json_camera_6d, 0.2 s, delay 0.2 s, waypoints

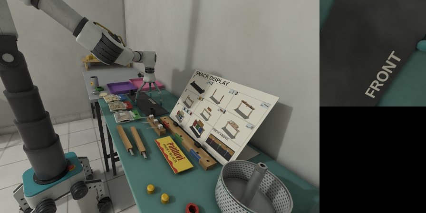R -72 -34 1025, -4 89 45, 87 -19 46, 174, tips 0 -104 196, 74 45 197, -77 46 198. Base. Camera 441, 4 -89 -45
{"arm": {"position": [-0.072, -0.034, 1.025], "rotation": [-0.494, -0.407, 0.768, 0.868, -0.188, 0.459], "gripper": 0.174, "thumb": [0.000, -0.104, 0.196], "index": [0.074, 0.045, 0.197], "middle": [-0.077, 0.046, 0.198]}, "base": [0.000, 0.000, 0.000]}

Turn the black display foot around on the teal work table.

{"arm": {"position": [-0.072, -0.032, 1.025], "rotation": [-0.498, -0.403, 0.768, 0.866, -0.194, 0.460], "gripper": 0.092, "thumb": [0.000, -0.064, 0.206], "index": [0.028, 0.016, 0.200], "middle": [-0.031, 0.018, 0.202]}, "base": [0.000, -0.001, 0.000]}
